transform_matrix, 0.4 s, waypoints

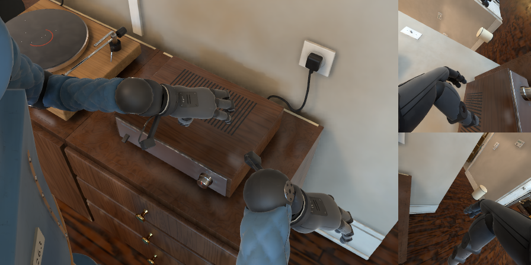R 605 -19 219, 0 0 -100, 100 0 0, 96, tips 17 -13 122, 29 106 124, 6 107 125, -18 107 121. L 479 290 199, 27 38 -89, -96 15 -22, 81, tips 17 1 124, 28 -95 125, 6 -97 125, -17 -95 121. Camera 343 -323 965, 12 60 -79, 98 -19 0
right matrix: 0.000 1.000 -0.002 0.605 1.000 0.000 -0.002 -0.019 -0.002 -0.002 -1.000 0.219; gripper: 0.096; thumb: 0.017 -0.013 0.122; index: 0.029 0.106 0.124; middle: 0.006 0.107 0.125; ring: -0.018 0.107 0.121
left matrix: -0.048 -0.963 0.266 0.479 -0.912 0.151 0.382 0.290 -0.407 -0.224 -0.885 0.199; gripper: 0.081; thumb: 0.017 0.001 0.124; index: 0.028 -0.095 0.125; middle: 0.006 -0.097 0.125; ring: -0.017 -0.095 0.121

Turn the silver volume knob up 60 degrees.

right matrix: 0.000 1.000 -0.001 0.604 1.000 0.000 -0.001 -0.019 -0.001 -0.001 -1.000 0.219
left matrix: -0.023 -0.906 0.422 0.457 -0.790 0.275 0.548 0.218 -0.613 -0.321 -0.722 0.183; gripper: 0.069; thumb: 0.017 -0.006 0.123; index: 0.028 -0.091 0.125; middle: 0.006 -0.091 0.125; ring: -0.017 -0.088 0.121
